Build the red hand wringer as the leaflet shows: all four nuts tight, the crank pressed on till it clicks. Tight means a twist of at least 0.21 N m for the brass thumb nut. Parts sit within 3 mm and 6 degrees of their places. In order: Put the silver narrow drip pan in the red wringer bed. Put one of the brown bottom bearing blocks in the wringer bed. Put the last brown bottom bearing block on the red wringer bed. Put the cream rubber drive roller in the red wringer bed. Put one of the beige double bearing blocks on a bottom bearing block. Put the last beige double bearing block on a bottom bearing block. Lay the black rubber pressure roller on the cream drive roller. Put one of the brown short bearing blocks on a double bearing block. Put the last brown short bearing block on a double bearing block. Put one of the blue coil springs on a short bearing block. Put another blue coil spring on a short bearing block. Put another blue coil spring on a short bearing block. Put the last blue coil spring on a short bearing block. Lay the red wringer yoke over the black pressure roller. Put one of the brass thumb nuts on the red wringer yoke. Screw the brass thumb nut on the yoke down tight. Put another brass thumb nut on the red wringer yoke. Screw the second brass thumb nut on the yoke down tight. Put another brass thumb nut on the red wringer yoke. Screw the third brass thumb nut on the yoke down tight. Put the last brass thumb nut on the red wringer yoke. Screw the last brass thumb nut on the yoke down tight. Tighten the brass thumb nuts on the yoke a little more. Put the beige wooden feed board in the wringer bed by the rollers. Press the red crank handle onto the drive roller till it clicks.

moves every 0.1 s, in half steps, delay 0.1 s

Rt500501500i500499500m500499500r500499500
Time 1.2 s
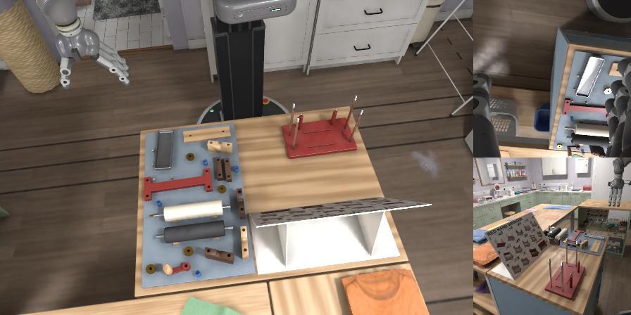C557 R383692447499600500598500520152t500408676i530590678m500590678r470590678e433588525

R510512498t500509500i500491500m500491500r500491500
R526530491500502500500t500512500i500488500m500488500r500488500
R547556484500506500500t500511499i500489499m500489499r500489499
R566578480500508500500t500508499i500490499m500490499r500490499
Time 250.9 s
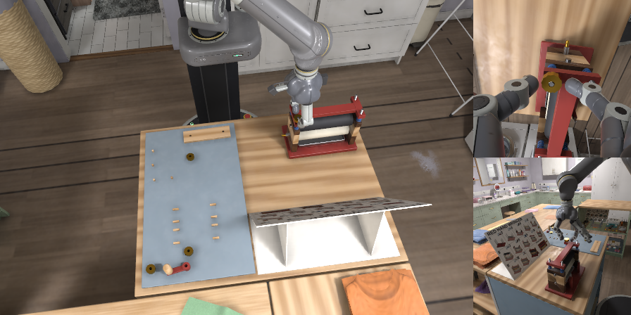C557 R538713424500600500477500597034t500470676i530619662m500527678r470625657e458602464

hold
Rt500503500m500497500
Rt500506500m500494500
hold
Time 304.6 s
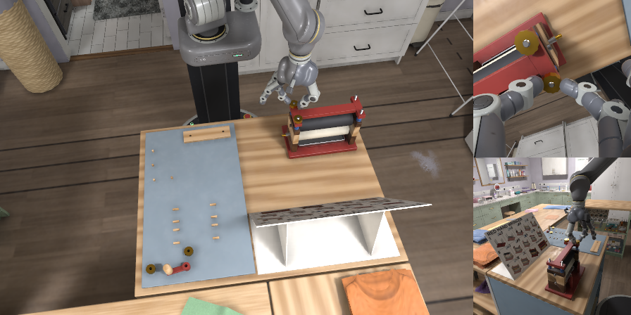C557 R535714439501600500412501548020t500477675i530594676m500520677r470594677e478588497

R500500500501542502500
hold
hold
Rt500515495m500479492
Rt500506498m500491497
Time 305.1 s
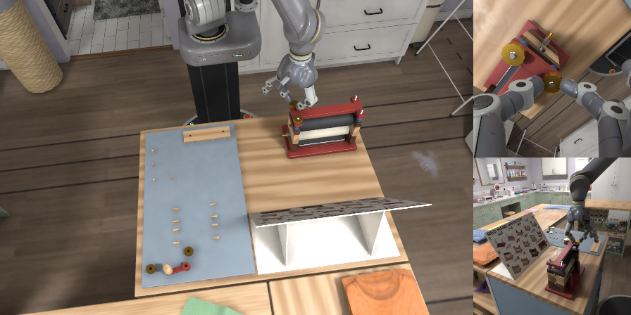C557 R536714439501600500429501570020t500477675i530594676m500520677r470594677e479588497

Rt500499500m500501500
Rt500498500m500502500
Rt500497500m500503500
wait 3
R500500500500498500500t500499500i500513493m500502500r500514493
R500500500500468500500t500498500i500517491r500520489
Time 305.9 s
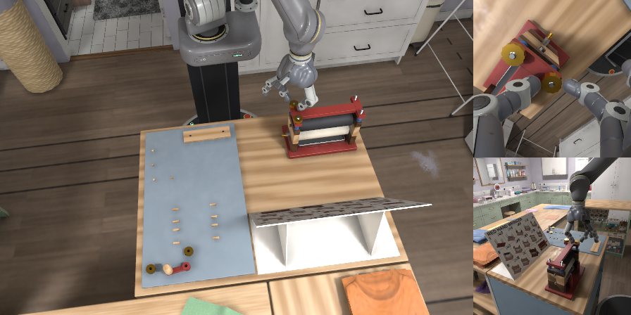C557 R535714439500600500428501570028t500473675i530595676m500524677r470595676e479588497

R500500500500428500500i500521488m500503501r500523486
R500500500499408498500t500498501i500517488r500515489
R500500500499404498500i500512491r500510492
R500500500500404500500i500508494r500505496
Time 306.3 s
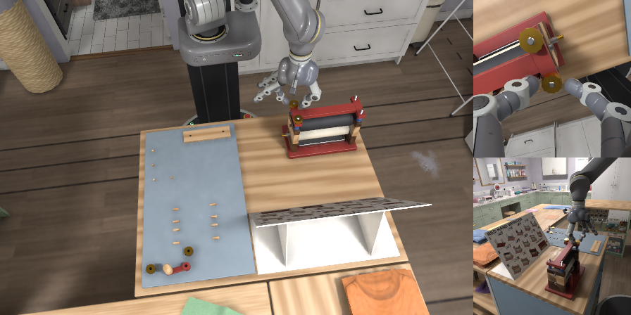C557 R535714439501600500402501522033t500471676i530618662m500527678r470619662e479588497

R499500498500404500500r500505496
R500500500500404500500i500502498r500505496
R500500500500406500500
R500500500500406500500
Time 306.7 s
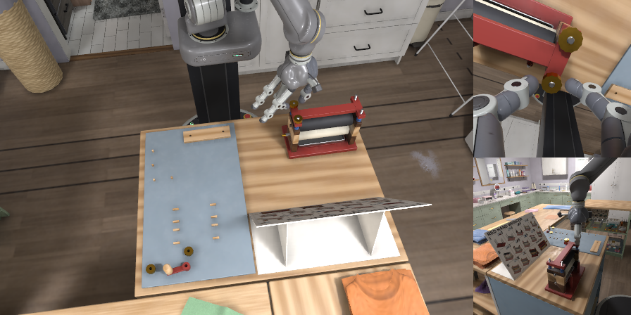C557 R535714439501600500414501449034t500470676i530624658m500527678r470623658e478588496

R500500500500404500500
R500498500499402498500
R500498500499400498500
R500500500500400500500
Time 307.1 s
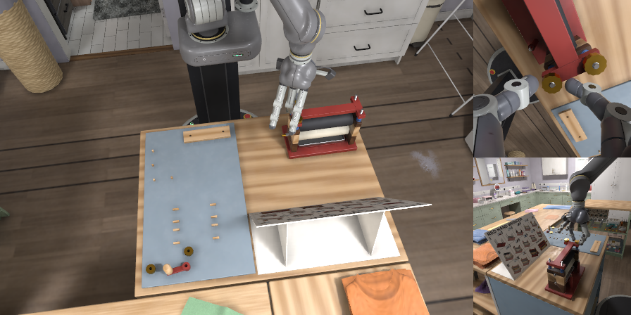C557 R535714438501600500472501404034t500470676i530625657m500527678r470624657e477588495

R502500499500402500500
R500500500500402500500e489502490
R498498501500400500500
R498498501500400500500
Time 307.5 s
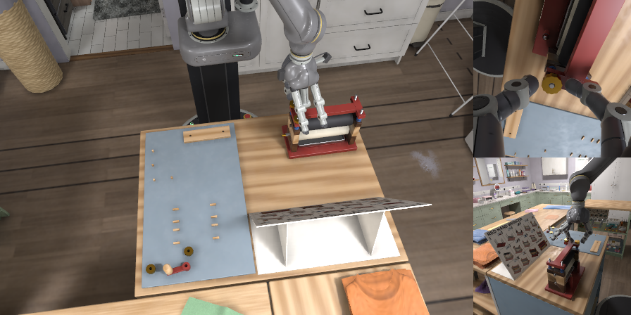C557 R536714438501600501547501412034t500470676i530625657m500527678r470624657e475589493

R502500499500402500500
R501502502500402500500
R498500501499400498500
R498500501499400498500
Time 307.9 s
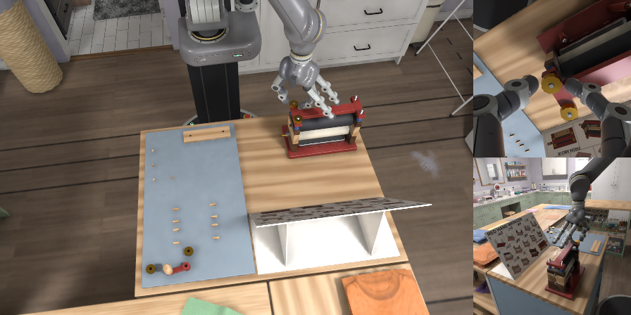C557 R536714438500600501596500471034t500470676i530625657m500527678r470624657e473589491

R500500500498402501500
R500500500498400501500
R500500500500400500500e484504483
R498500501500402500500
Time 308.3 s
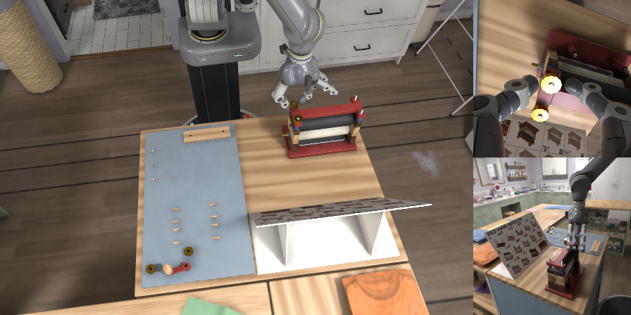C557 R536714439500600500588500547034t500470676i530625657m500527678r470624657e471589490

R499500498500402500500
R500500500500400500500
R500500500500398500500
R498500501500398500500
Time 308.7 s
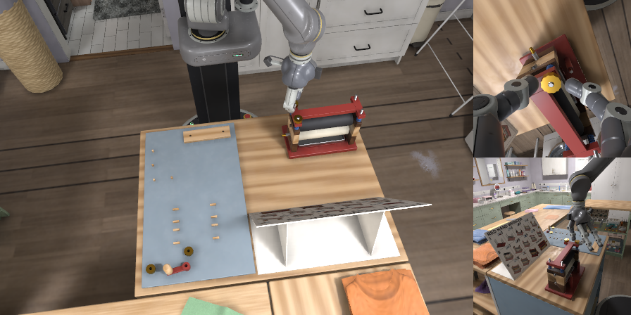C557 R536714439500600500530500595034t500470676i530625657m500527678r470624657e467590486

R497500499497398499500e474510474
R498500501499400498500
R500500500500432500500
R502500499500474500500
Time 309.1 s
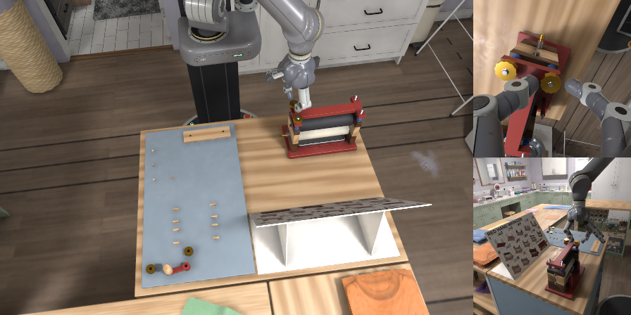C557 R535714439501600500456501590034t500470676i530625657m500527678r470624657e461593480

hold
hold
Rt500503500m500498500
Rt500506500m500495500
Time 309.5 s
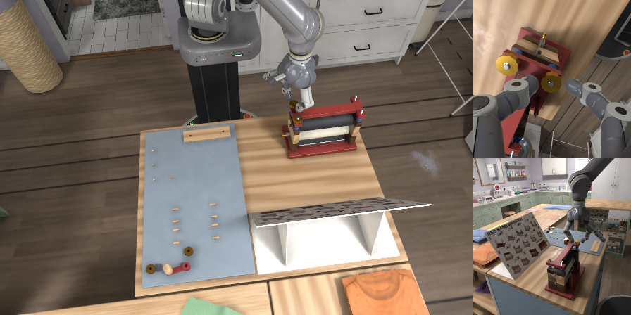C557 R536714439501600500451501587033t500470676i530625657m500527678r470624657e461593479

hold
Rt500502500m500498500
Rt500508497i500497503m500489496r500497502
R498500501t500511496i500493506m500484494r500493506
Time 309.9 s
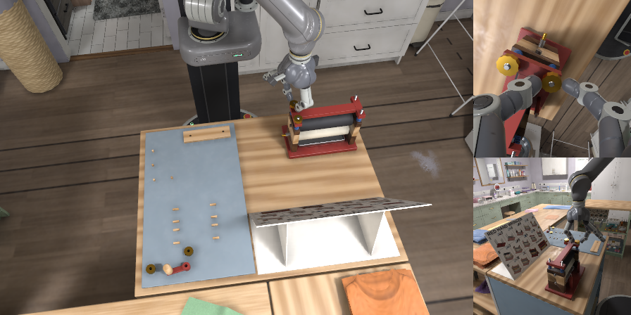C557 R536714439501600500452501588026t500474676i530625657m500523678r470624657e461593479

R498500501500504500500t500509497i500493506m500488496r500493506
R500500500500536500500t500509497i500492506m500488496r500492506
R500500500501578502500i500492506r500492506
R500498500501602502500t500511496i500492506m500485495r500492506
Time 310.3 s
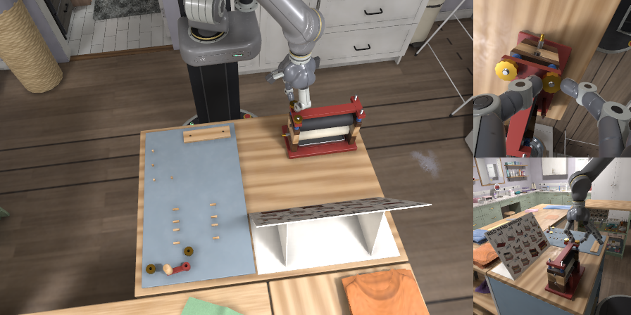C557 R536714439501600500471500596022t500475676i530616664m500521677r470615665e462593480

R500500500500606500500t500513495i500492505m500483493r500492505
R500500500500604500500t500515495i500492505m500479492r500492505
R500500500500600500500t500516494i500492505m500477490r500493504
R500500500500600500500t500517494i500492505m500476490r500492504
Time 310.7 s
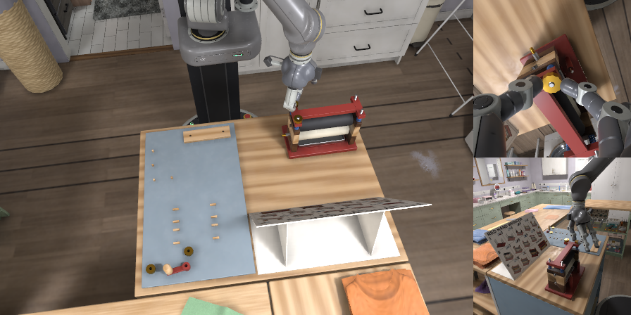C557 R536714439500600500549500587021t500476675i530606670m500521677r470606671e467590485

R501500502502600499500t500517494i500492504m500475490
R501500502502598499500i500495502r500495503
R501500502500598500500i500497501m500477491r500495502
R503500501500600500500i500497501
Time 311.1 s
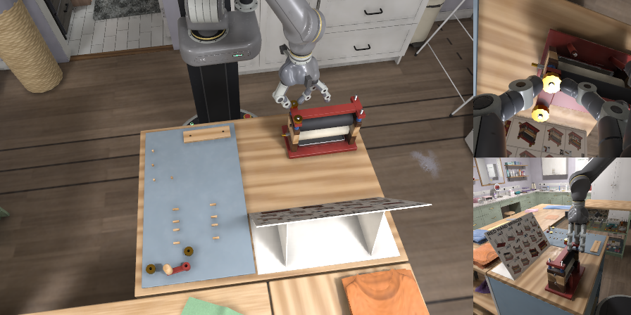C557 R536714438500600500596500528021t500476675i530597675m500520677r470599675e471589489

R501500502502600499500
R501500502502598499500t500515495m500479492
R501500502500600500500
R503500501500600500500t500514495m500480492
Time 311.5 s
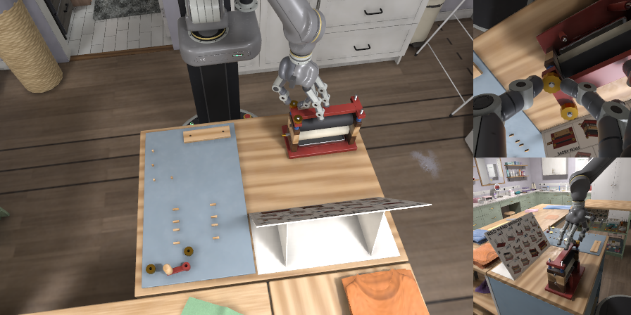C557 R536714438500600501588500453021t500476675i530595676m500521677r470595676e473589491

R503500501502600499500
R503500501502600499500t500513496m500481493
R503500501500598500500m500482493
R503500501500598500500
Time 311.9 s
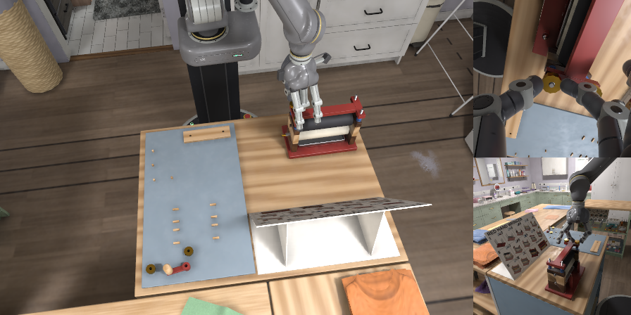C557 R535714438501600501529501404021t500476675i530595676m500521677r470595676e475588493

R500500500500600500500
R500500500500600500500t500512496m500483494
R502502499500598500500
R500502500500598500500t500511496m500484494
